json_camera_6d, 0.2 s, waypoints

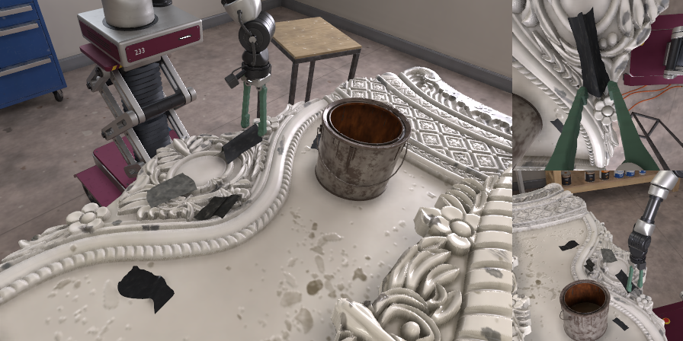R -7 -122 1011, -4 74 67, -79 -43 44, 41. Camera 1370, 3 -74 -67
{"arm": {"position": [-0.007, -0.122, 1.011], "rotation": [-0.614, 0.514, -0.598, -0.788, -0.435, 0.436], "gripper": 0.041}}

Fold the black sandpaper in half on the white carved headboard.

{"arm": {"position": [-0.006, -0.122, 1.011], "rotation": [-0.615, 0.515, -0.598, -0.788, -0.436, 0.435], "gripper": 0.028}}
